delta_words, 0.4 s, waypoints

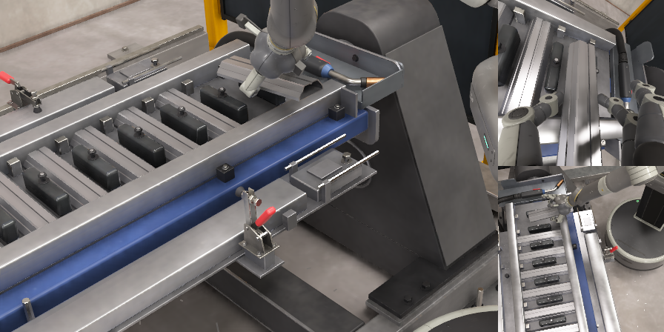R -15 834 1567, -20 75 64, 67 -37 64, 58, tips 0 -42 176, 30 95 176, 0 39 178, -30 96 176. Camera 943, -3 56 83, 100 6 0

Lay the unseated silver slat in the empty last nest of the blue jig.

R left 2 down 37 away 2 tipnear 6 tipright 6 close 15t500524494i500500500m500464489r500500500
